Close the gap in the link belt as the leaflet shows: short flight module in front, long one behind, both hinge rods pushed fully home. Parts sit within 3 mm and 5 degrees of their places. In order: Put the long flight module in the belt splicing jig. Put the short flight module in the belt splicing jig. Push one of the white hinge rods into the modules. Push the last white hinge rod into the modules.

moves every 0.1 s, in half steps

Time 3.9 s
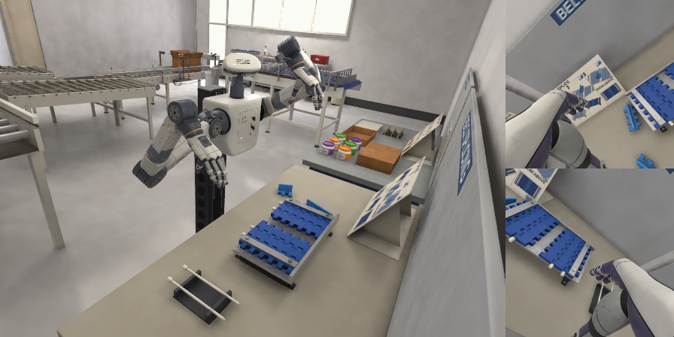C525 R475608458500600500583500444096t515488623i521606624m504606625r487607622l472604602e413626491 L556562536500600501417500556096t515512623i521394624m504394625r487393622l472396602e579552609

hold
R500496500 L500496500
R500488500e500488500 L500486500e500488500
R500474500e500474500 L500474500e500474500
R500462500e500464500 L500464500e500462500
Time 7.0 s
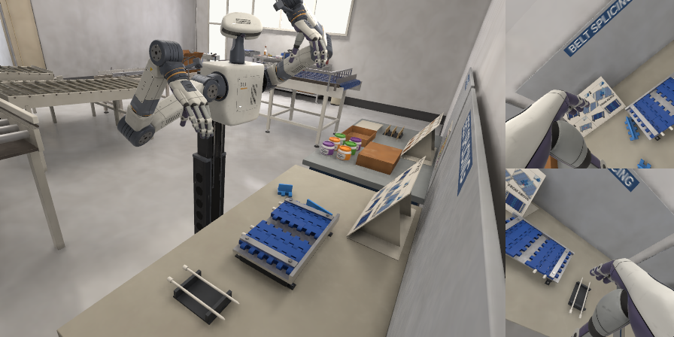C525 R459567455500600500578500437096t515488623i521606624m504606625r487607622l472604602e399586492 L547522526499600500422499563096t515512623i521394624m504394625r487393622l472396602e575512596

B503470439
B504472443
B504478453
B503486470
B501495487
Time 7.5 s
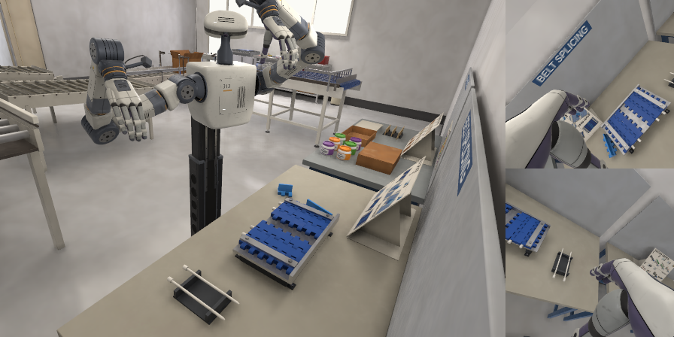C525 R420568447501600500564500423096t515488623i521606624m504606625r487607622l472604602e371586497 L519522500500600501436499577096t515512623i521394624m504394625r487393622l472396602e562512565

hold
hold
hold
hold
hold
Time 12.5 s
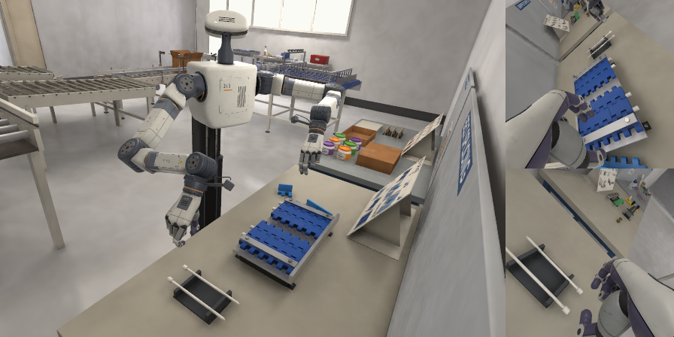C525 R465641414500600500461500408020t517522606i517570607m506544574r490540566l478539560e407608485 L564620506509599494546502589049t515485624i523422625m506421625r490460566l478461560e602565606

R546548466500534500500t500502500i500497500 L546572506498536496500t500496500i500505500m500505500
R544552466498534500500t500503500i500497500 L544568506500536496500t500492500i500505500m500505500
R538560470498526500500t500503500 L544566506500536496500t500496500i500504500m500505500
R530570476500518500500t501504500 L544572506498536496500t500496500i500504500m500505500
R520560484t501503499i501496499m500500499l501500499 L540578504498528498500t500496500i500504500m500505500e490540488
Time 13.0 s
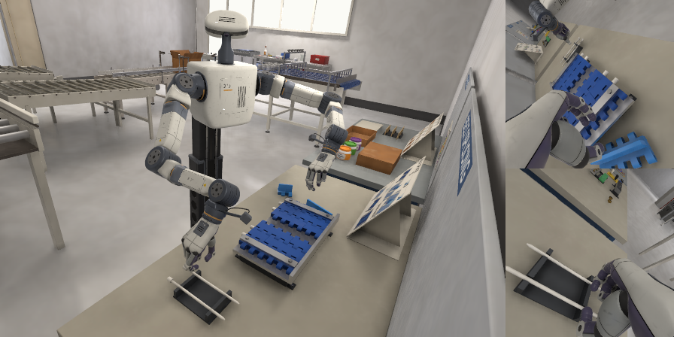C525 R476656406500600500438500422015t517526606i517567608m506544574r490540566l478539560e431611483 L576639507509599490572500569035t515478624i523429625m506429625r490460566l478461560e601576606

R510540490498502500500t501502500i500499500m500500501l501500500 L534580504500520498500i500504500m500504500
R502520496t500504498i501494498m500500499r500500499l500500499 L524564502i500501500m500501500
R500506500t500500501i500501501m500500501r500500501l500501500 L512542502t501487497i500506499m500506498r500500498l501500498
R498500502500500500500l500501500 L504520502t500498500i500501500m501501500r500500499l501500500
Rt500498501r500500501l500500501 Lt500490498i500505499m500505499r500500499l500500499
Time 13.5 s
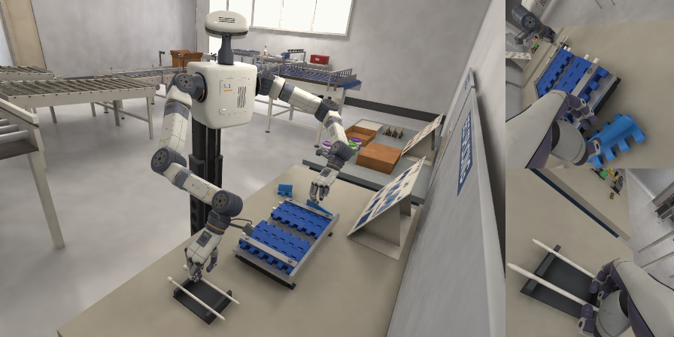C525 R477662404500600500437500422010t518529606i518564608m506543574r490540566l479540559e434612483 L582654508509599489578500562019t516468623i523435625m506435624r490460565l479461559e598584604

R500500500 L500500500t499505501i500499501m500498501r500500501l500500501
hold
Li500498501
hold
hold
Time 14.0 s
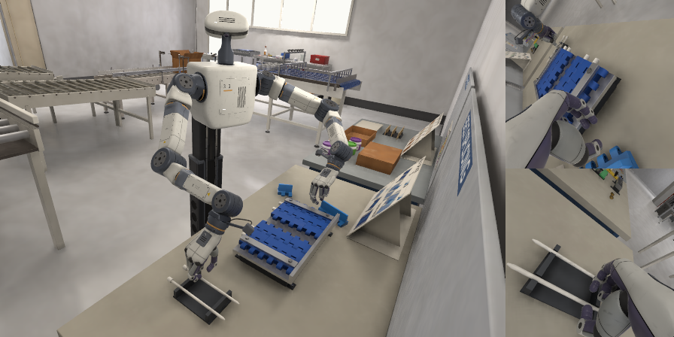C525 R477662404500600500437500422012t518528606i518566608m506543575r490540567l478539560e434612483 L582654508509599489578500562025t515473624i523434626m506433625r490460566l479461560e598584604

L514500498500502500500
L532502494
L550504492500502500500
L560504490i500501500
L552520492500502498500t501495499i500504499m500502499r500500499l500500499
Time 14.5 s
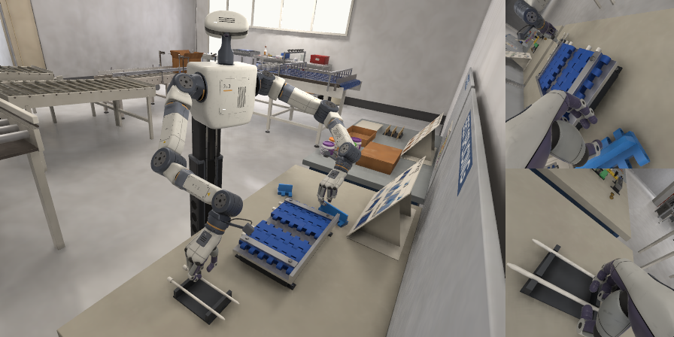C525 R477662404500600500437500422012t518528606i518566608m506543575r490540567l478539560e434612483 L592655506509599489579500561025t515473624i523434626m506433625r490460566l479461560e597585601

L534536494t500496500i500506500m500504500r499500500l501500500
L516540498m500504500l501500500e490514482
L504532498500500500500t500498501m500504501l500500501
L500530500t500504501i500506500m500504500
L500514496i500506500m500505500r501500500
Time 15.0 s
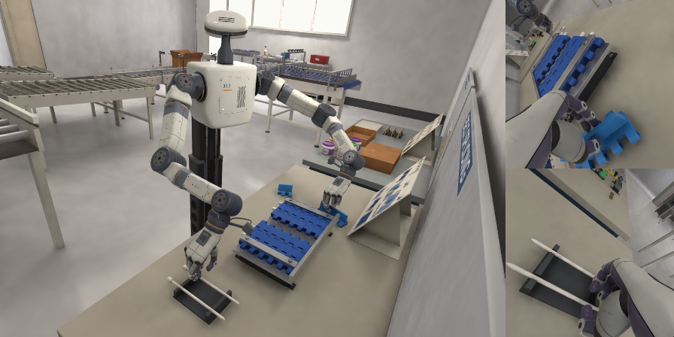C525 R477662405500600499437500422012t518528606i518566608m506543575r490540567l478539560e434612483 L596662506509599489580499560016t515470624i523440626m506438625r489460566l479461560e595589597

Lt500503500i500506500m500505500
Li500507500m500505500
Lm500505500
Lm500505500
Lt500498500m500503500
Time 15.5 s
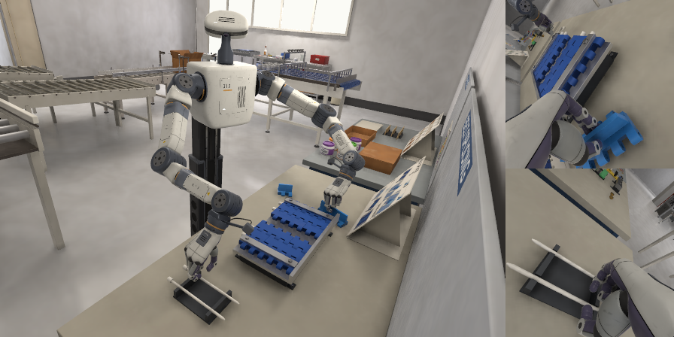C525 R477662405500600500437500422012t518528606i518566608m506543575r490540567l478539560e434612483 L596663506509599489580499560010t515473624i524449626m506446625r490460566l479461560e595589597

Lt500493499i499504499m500501499r500500499l500500499
Lt501488498i499506498m500502498r500500497l500500497
Lt501486496i498508497m500503497l501500497
L500500500r500500497
Lt501486496i497510496m500505498r500500497l501499497
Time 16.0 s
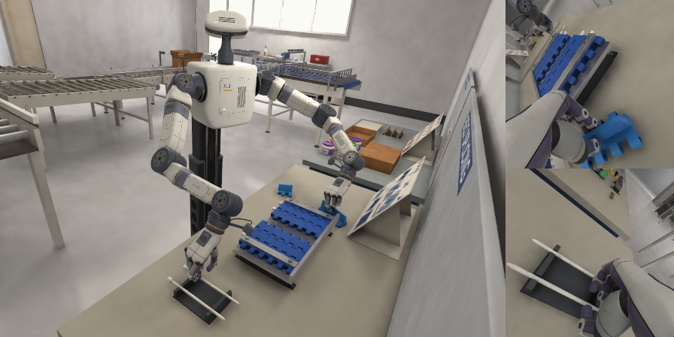C525 R477662404500600500437500422012t518528606i518566608m506543575r490540567l478539560e434612483 L596663506509599489580499561006t515469624i524450626m506448624r491460563l479461557e595589597

Lt502487497
Lr500500497
Lr499500497l500500498
L500492500
L500478500t502486496r500499497l500500498
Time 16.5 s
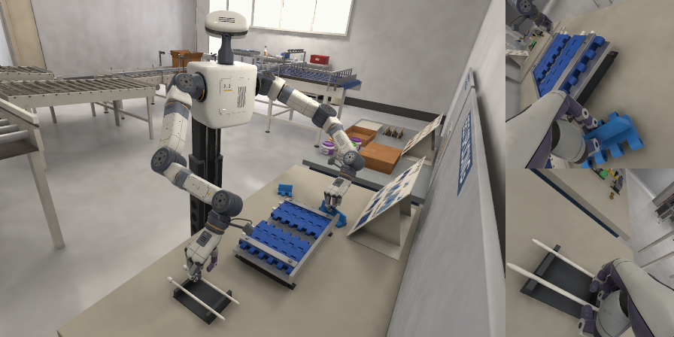C525 R477662404500600500437500422012t518528606i518566608m506543575r490540567l478539560e434612483 L596662506509599489580499561005t515470625i525451625m507448624r490460559l479460554e595588597

L500454500
L500428500t503486496l500499498
L500410500e518456516
L498398498m499505497r499499499e518448512
L484414482500496500500e512454496
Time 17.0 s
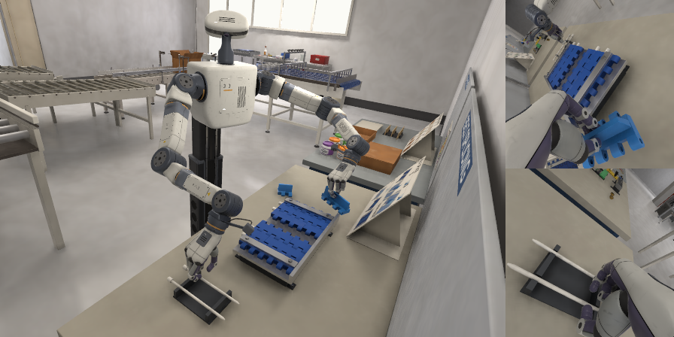C525 R477662404500600500437500422012t518528606i518566608m506543575r490540567l478539560e434612483 L596643505509599489580499561005t515470624i525451625m507448625r490459557l478459551e599579601

L460444454500490500500
L442474432500486500500t503486496r500498499l500499499
L432492422500484500500
L430502420500484500500
L432502422500484500500e470494428
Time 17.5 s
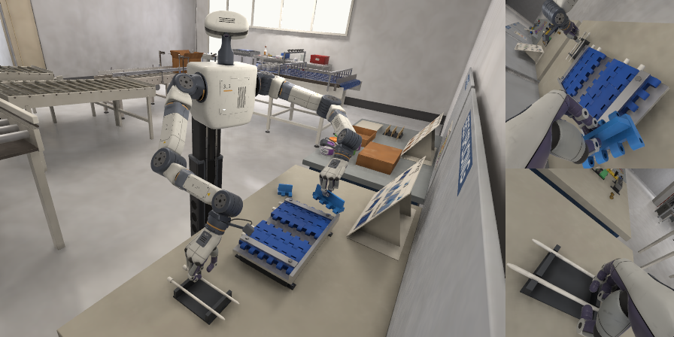C525 R477662404500600500437500422012t518528606i518566608m506543575r490540567l478539560e434613483 L581635488511599490571499570005t515470625i525451625m506448624r490457556l478458551e595575588

L430500422498484500500e466490426
L430500420498484500500e460492426
L434504422500484500500e454494428
L434506420500484500500e446496426
L438512422498486498500
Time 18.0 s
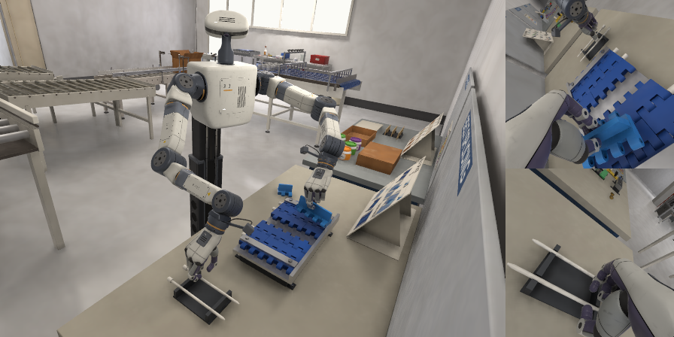C525 R477662404500600500437500422012t518528606i518566608m506543575r490540567l478539560e434612483 L563636466511599493560499580005t515470625i525451625m506448624r490457556l478458551e583573568

L444522428498492498500
L458526442
L472522460t504486496
L486512478
hold
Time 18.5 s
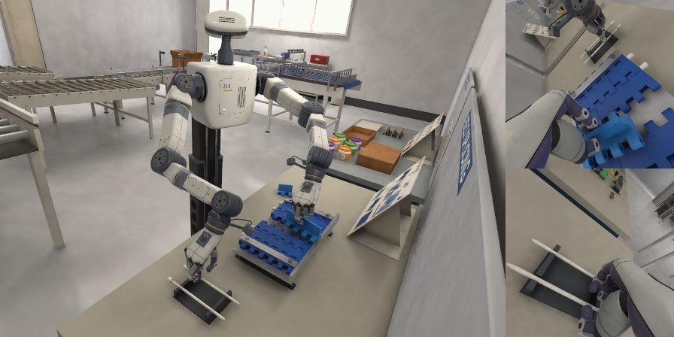C525 R477662404500600500437500422012t518528606i518566608m506543575r490540567l478539560e434612483 L553642452512599493557499582005t515470625i525451625m506449624r490457556l478458551e568578554

hold
hold
L500500500
L498500500500496500500
L492500500498490498500
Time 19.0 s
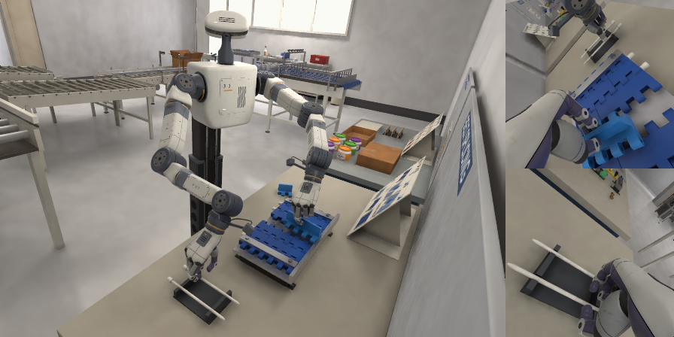C525 R477662404500600500437500422012t518528606i518566608m506543575r490540567l478539560e434612483 L553642452512599492556499583005t515470625i525451625m506449624r490457556l478458551e568578555

L488500500498486496500
L488500500498484496500
L490498500498488498500e504486498
L496498500e502490498
Le500494498
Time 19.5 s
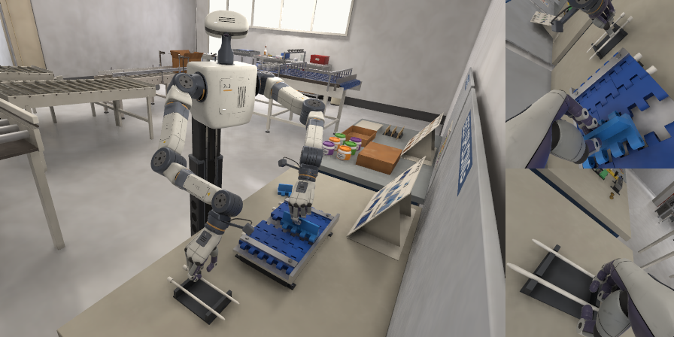C525 R477662404500600500437500422012t518528606i518566608m506543575r490540567l478539560e434612483 L550642452516598492547500588005t515470625i525451625m506449624r490457556l478458550e570574555

hold
hold
L498502500
L498506500500500498500
L500508500
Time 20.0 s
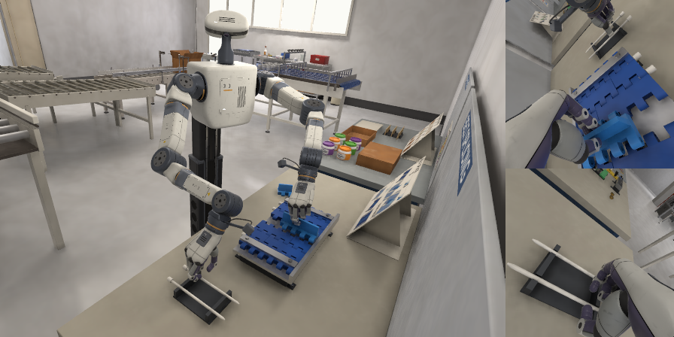C525 R477662404500600500437500422012t518528606i518566608m506543575r490540567l478539560e434612483 L550643452516598492547499588005t515470625i525451625m506449624r490457556l478458551e569574555

L500506500498500498500
L500506500
L500506502500500500500
L500508502
L500510500
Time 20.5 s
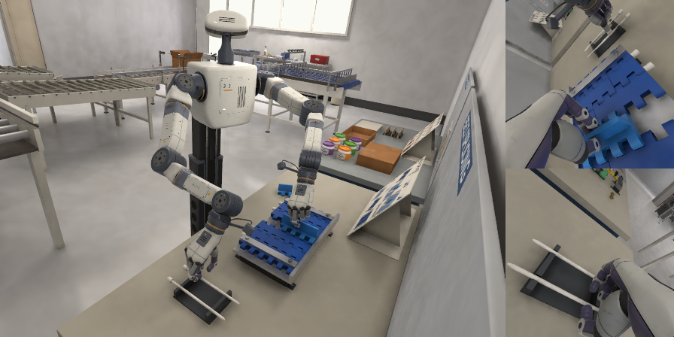C525 R477662404500600500437500422012t518528606i518566608m506543575r490540567l478539560e434612483 L550645453517598492547499588005t515470625i525451625m506449624r490457556l478458551e569576555

L500510498
L500510498
L500510500
L500510502
L500506502t504485496i496510496m500504498
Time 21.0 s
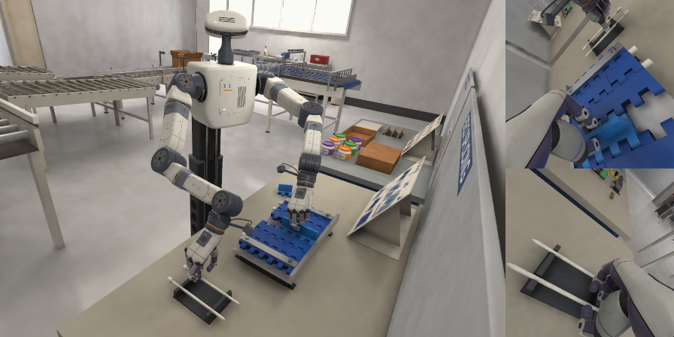C525 R477662404500600500437500422012t518528606i518566608m506543575r490540567l478539560e434612483 L550648452517598492547500588005t515470625i525451625m506449624r490457556l478458551e568578555

L500502500
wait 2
Lt502492498i499505498m500502499
Lt500499500i501500500m499500500
Lt500502500i500498501m500498500
Lt500504500i500495501m500495500
Lt500509499i499485500m501486500r500501502l500501501
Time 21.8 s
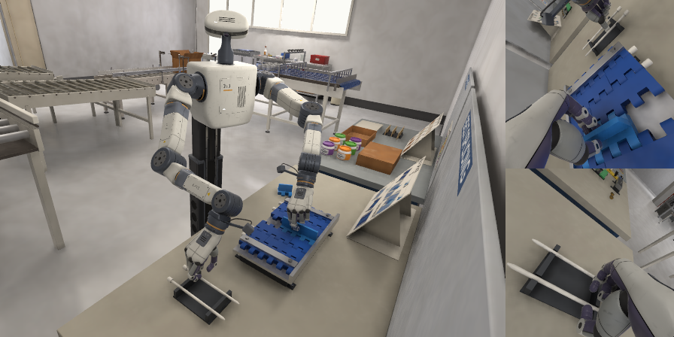C525 R477662404500600500437500422012t518528606i518566608m506543575r490540567l478539560e434612483 L550648452517598492547499588012t515473625i524448626m507445624r490457556l478458551e568578554

Li499485499m500487501r500504504l501502505
Lt500502500i500485500r500501505l500502504
Lt500496500i500493500r500501503l501502506
Lt500494500r500499505
Lm500499500l501500504
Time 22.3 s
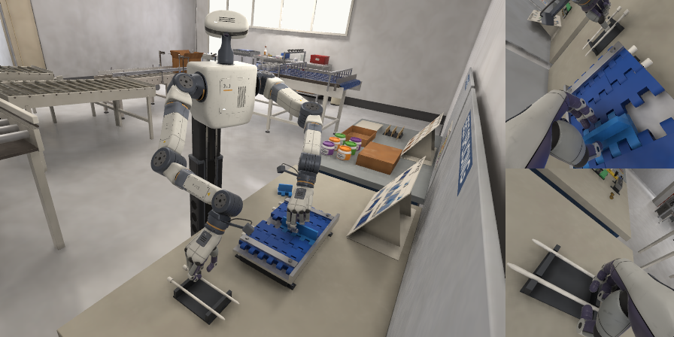C525 R477662404500600500437500422012t518528606i518566608m506543575r490540567l478539560e434612483 L550648452517598492547499588026t515474624i524433626m506434625r490459562l479461557e568578554

L500492500l500500502
L500480500r500500502l500500502
L500462508
L500444522500498500500
L502450546500494500500r500501501e552446532
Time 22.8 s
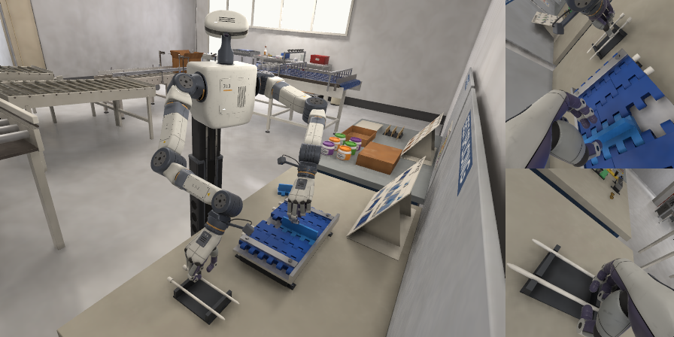C525 R477662404500600500437500422012t518528606i518566608m506543575r490540567l478539560e434612483 L550639456517598492546500589026t515473624i524433625m506433625r490459565l478461560e573573557

L502476576500490502500
L499494596502486502500
L499500602502486502500
L499502600502486502500
L497504600502486502500
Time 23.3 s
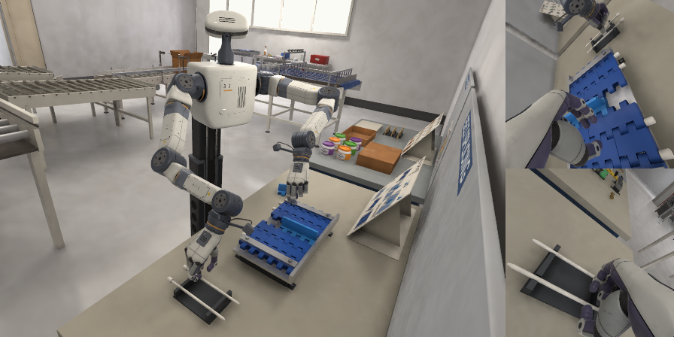C525 R477662404500600500437500422012t518528606i518566608m506543575r490540567l478539560e434612483 L550637482517598494534500594026t515473624i524433625m506433625r490460566l479461560e589563573

L497502600502486502500
L499502602502486502500
L501502602502486502500
L501502600502488502500e528506574
L499502600502488502500e524502574
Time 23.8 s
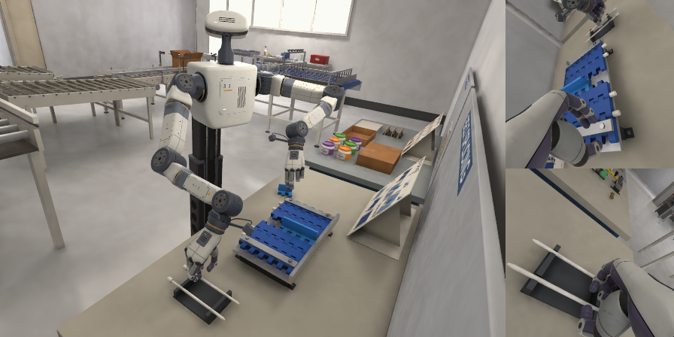C525 R477662404500600500437500422012t518528606i518566608m506543575r490540567l478539560e434612483 L550637510516599496522500598026t515473624i524433625m506433625r490460566l479461560e599565594

L499504600502486502500
L499504600502486502500
L499502602502486502500
L501508598502488500500
L503524596502488500500
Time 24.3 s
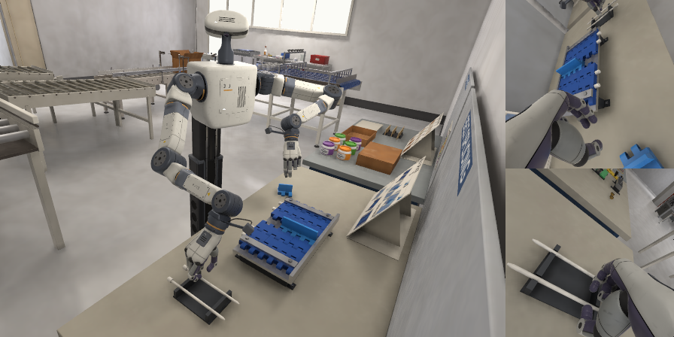C525 R477662404500600500437500422012t518528606i518566608m506543575r490540567l478539560e434612483 L551639537515599499509500600026t515473624i524433625m506433625r490460566l479461560e603569617

L504544576502490502500e496524566
L504564552e494528544
L504566528500498500500e494528522
L504550512
L504528504
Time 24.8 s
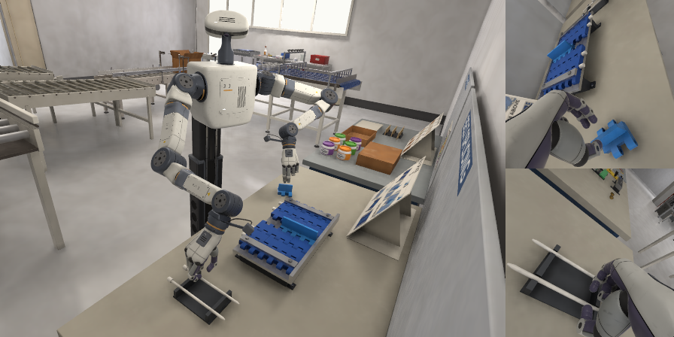C525 R477662404500600500437500422012t518528606i518566608m506543575r490540567l478539560e434612483 L552653548514599499505500600026t515473624i524433625m506433625r490460566l479461560e602576628

L500510502
hold
L500500500
hold
L500506500t500498500i500502500m500501500
L500514500t501493499i500504499m500503499r500500498l500500498
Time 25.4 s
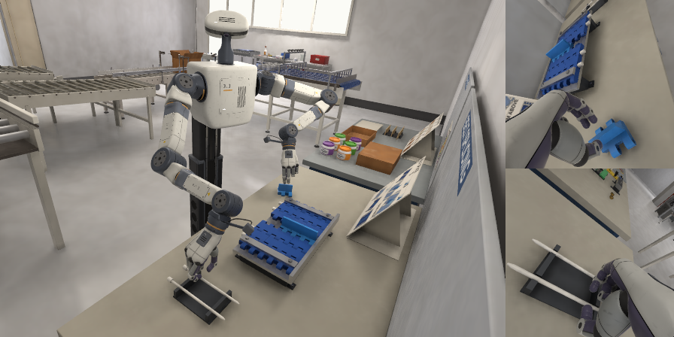C525 R477662404500600500437500422012t518528606i518566608m506543575r490540567l478539560e434612483 L552654548514599499505500600025t515473624i524433625m506433625r490460566l479461560e601577629

L500524500t500499500i500501500m500501500r499500500l501500500
L500534500t500495499i500503499m500503499r500500499l500500499
L500536498t499498501i500504501m500503501r500500501l500500501
L500528498m500504501r500500501
L500518500t500501501i500500501m500501501
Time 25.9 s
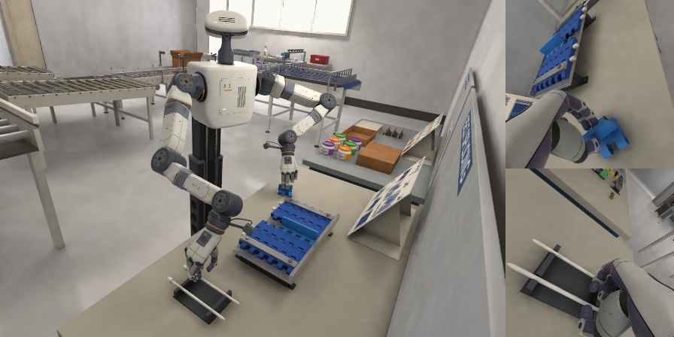C525 R477662404500600500437500422012t518528606i518566608m506543575r490540567l478539560e434612483 L552662547514599500506500600015t515468624i524438626m506437625r490460565l478461559e600581627

Lt501495499i500503499m500503499l501500500
Lt500499500i500501500m500501500
Li500501500
Lt500497500i500505500m500504500
Lt500495500i500506500m500505500
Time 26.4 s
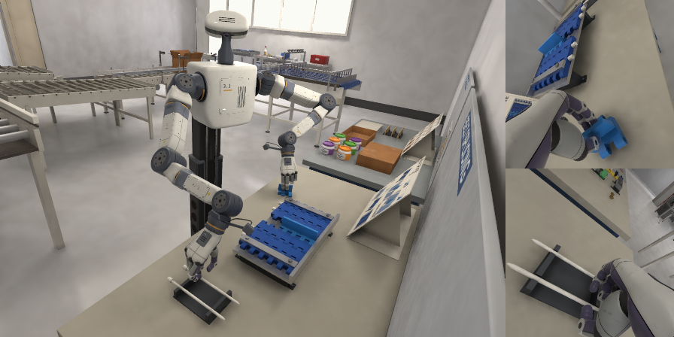C525 R477662404500600500437500422012t518528606i518566608m506543575r490540567l478539560e434612483 L552663548514599499505500600011t515466624i524440626m506440625r490460566l479461560e600582627

Li500506500m500505500
Lt500499500i500502499m500501500
Lt500494498i499504498m500502499r500500499
Lt501489496i499506497m499504497r500500497l500500498
Lt502485495i498507498m499505497l501500497
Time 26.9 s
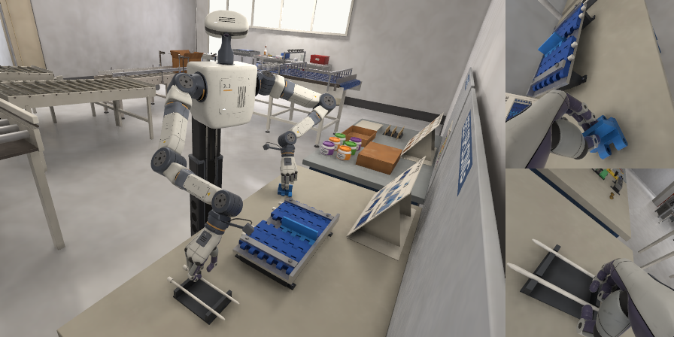C525 R477662404500600500437500422012t518528606i518566608m506543575r490540567l478539560e434612483 L552663548514599500505500600006t515464624i524444625m506443625r490460564l479461559e600582627

Lt502486495r500500497
Li498507498m500506498r500500497l501499497
Li499508497
Lr500500497l500500498
Lr500500497l500500498
hold
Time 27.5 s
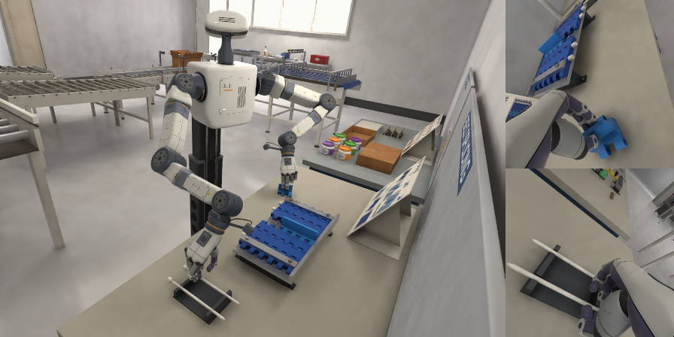C525 R477662404500600500437500422012t518528606i518566608m506543575r490540567l478539560e434612483 L552663548514599499505500600005t515464624i524444626m506443625r490460560l479461554e600582628

L500492498r500499497l500499498
L498480498
L496458496
L492434490m499506497r500499499l500499499e508466488
L488418480e510458476
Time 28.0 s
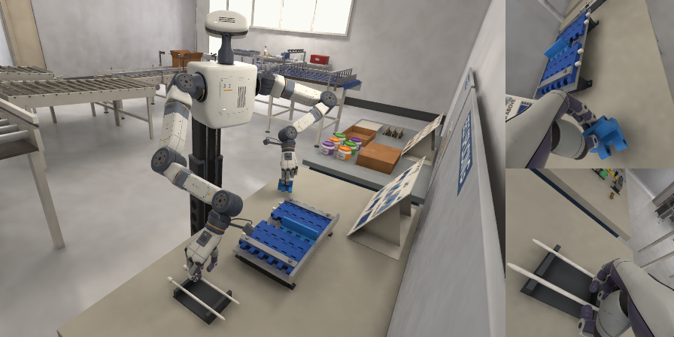C525 R477662404500600500437500422012t518528606i518566608m506543575r490540567l478539560e434612483 L551654546514599499505500600005t515464624i524444626m506443625r490459557l478459552e601578627

L484412472e510456466
L482418454502506500500r499499499l500499499
L480436432502512500500
L483462414500518500500
L483486404500522500500
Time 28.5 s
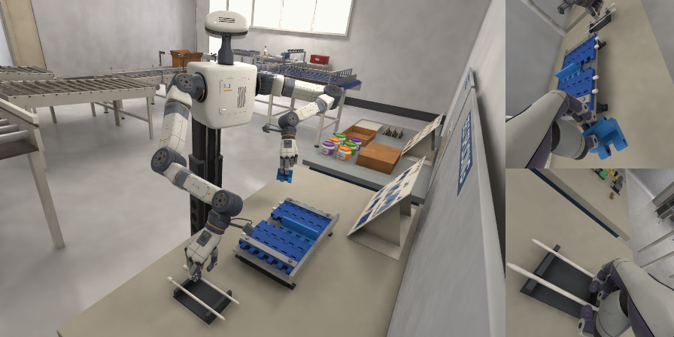C525 R477662404500600500437500422012t518528606i518566608m506543575r490540567l478539560e434612483 L546636532514599499514499599005t515464624i524444626m506443625r490458556l478458551e603568611

L483498402500524500500
L483502402500524500500e482482416
L483502400498524500500e478480418
L483502400498524500500
L483502398498524502500
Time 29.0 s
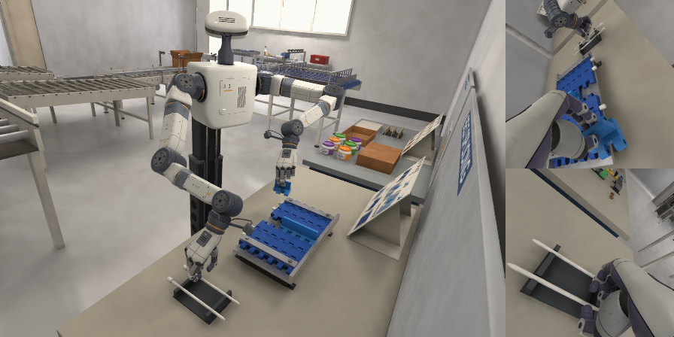C525 R477662404500600500437500422012t518528606i518566608m506543575r490540567l478539560e434612483 L541636504514599496536499593005t515464624i524444626m506443625r490458556l478458551e597563588

L485502400498524502500
L485502402500524500500
L481504402500522500500
L477512410498518500500
L472522420498510500500e446524438
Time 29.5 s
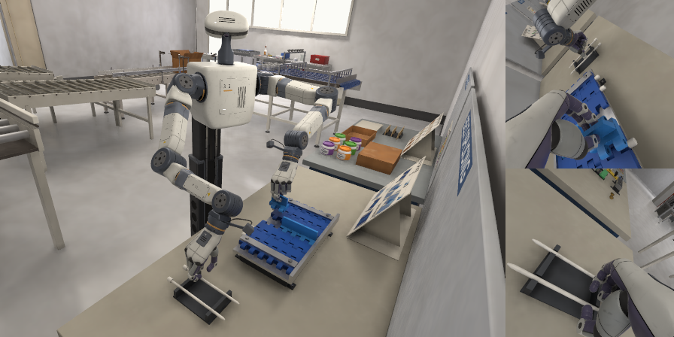C525 R477662404500600500437500422012t518528606i518566608m506543575r490540567l478539560e434612483 L536637480512599494553499585005t515464624i524444626m506443625r490458556l478458551e584563567

L472524438498504500500e452522450
L480520462
L490514480
hold
hold
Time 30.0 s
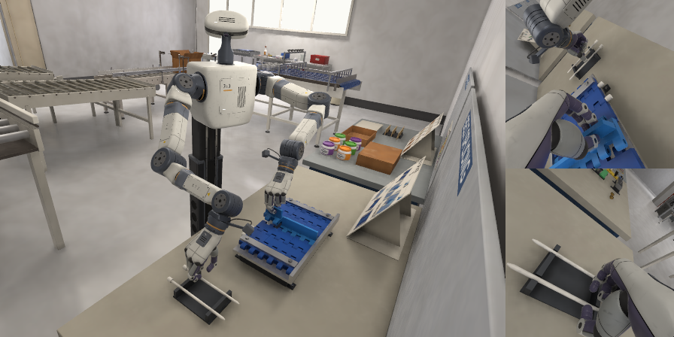C525 R477662404500600500437500422012t518528606i518566608m506543575r490540567l478539560e434612483 L531642467512599493556499583005t515464624i524444626m506443625r490458556l478458551e576568559

L500500502
hold
L502502500498498500500
L506506498498494502500
L506508498496492502500
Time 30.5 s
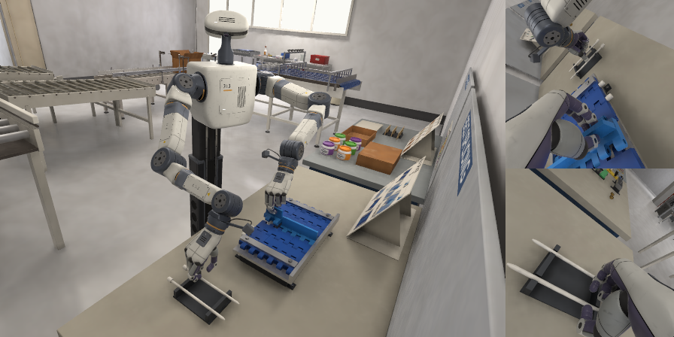C525 R477662404500600500437500422012t518528606i518566608m506543575r490540567l478539560e434612483 L531642467511599492554501584005t515464624i524444626m506443625r490458556l478458551e577568559

L504508498
L502506500
L500508500
L500510500
L500510500
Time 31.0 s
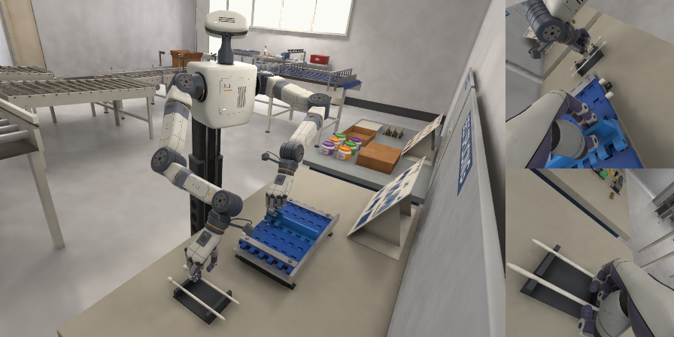C525 R477662404500600500437500422012t518528606i518566608m506543575r490540567l478539560e434612483 L532644467511599491553502585005t515464624i524444626m506444625r490458556l478458551e577569560

L502512500
L502516500
L502500498500500500500
L504498498
hold
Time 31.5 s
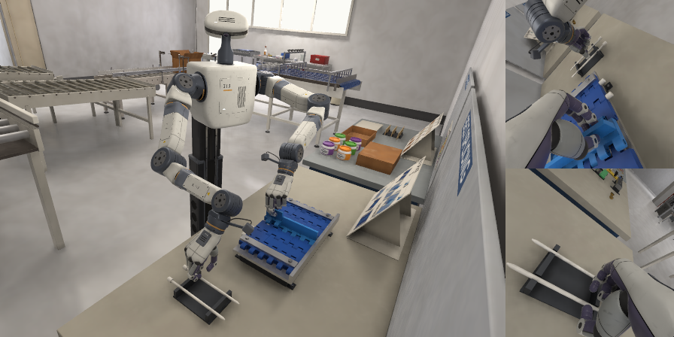C525 R477662405500600500437500422012t518528606i518566608m506543575r490540567l478539560e434612483 L532644467511599490553503585005t515464624i524444626m506444625r490458556l478458551e577570560

hold
hold
hold
L502502500
L504498500504500504500
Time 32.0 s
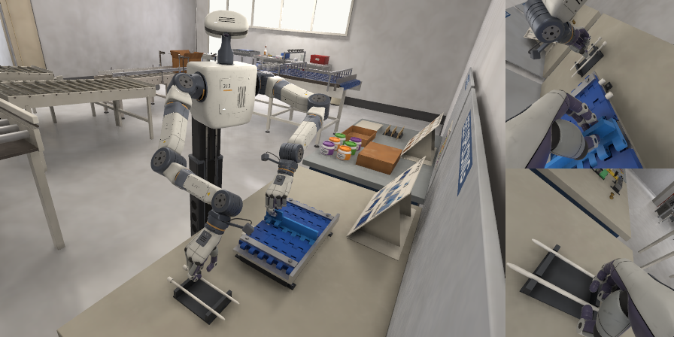C525 R477662404500600500437500422012t518528606i518566608m506543575r490540567l478539560e434612483 L532645467511599490553503585005t515464624i524444626m506444625r490458556l478458551e577570560

L506494500508500508500
L504496498506502508500
L500502500
L498506500
L498508500
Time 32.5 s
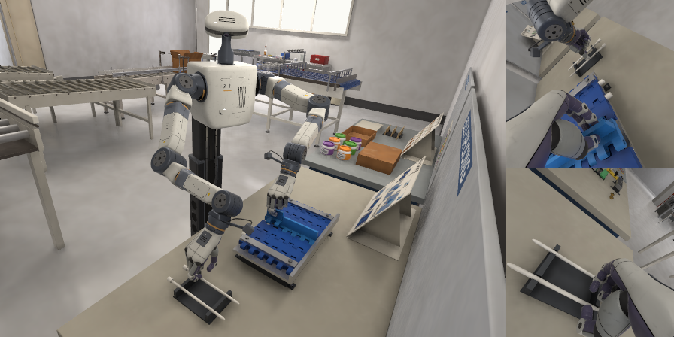C525 R477662404500600500437500422012t518528606i518566608m506543575r490540567l478539560e434612483 L532644467507600494553502585005t515464624i524444626m506444625r490458556l478458551e577571560

L500512500
L502516500
L502518498
L504520498
L502518498
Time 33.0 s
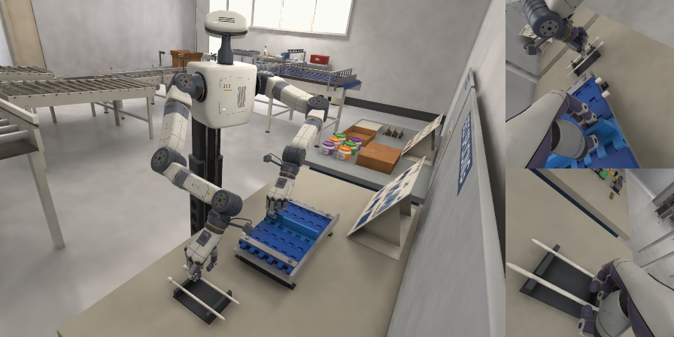C525 R477662405500600500437500422012t518528606i518566608m506543575r490540567l478539560e434612483 L532647467507600494553502585005t515464624i524444626m506443625r490458556l478458551e576573560

L502510498
L500508500
hold
hold
L502502498
